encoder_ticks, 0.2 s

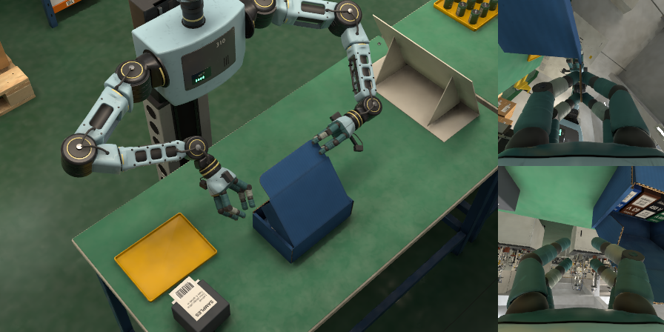R joints 83 72 -101 138 24 -60 -20, 488 -194 993, 77 12 -63, -24 97 -11, 28, tips 18 -22 131, 19 22 131, -19 22 131, -19 -22 131. L joints 71 58 -98 88 5 58 -85, 483 103 1026, 2 -100 0, 55 1 84, 0, tips 18 6 130, 19 -7 131, -19 -6 131, -19 7 131. Torso joints 725. Base. Camera 1265 -816 2500, -47 39 -80, 65 76 -1
2991,2863,894,3623,2321,1367,1825,28,18,-22,131,19,22,131,-19,22,131,-19,-22,131,2858,2703,935,3053,2110,2713,1081,0,18,6,130,19,-7,131,-19,-6,131,-19,7,131,725,0,0,2048

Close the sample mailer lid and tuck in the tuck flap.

3033,2870,901,3612,2430,1387,1697,28,18,-23,131,19,23,131,-19,22,131,-19,-22,131,2823,2707,967,3056,2089,2710,946,0,18,-18,115,19,29,103,-19,29,104,-19,-28,105,725,0,0,2048
